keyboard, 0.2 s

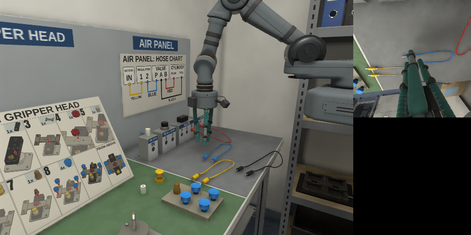R 106 320 860, 0 100 1, -9 0 100, 33. Base. Camera 394, 0 26 97, 100 0 0

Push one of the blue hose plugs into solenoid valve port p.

> d13 f23 s7 e1
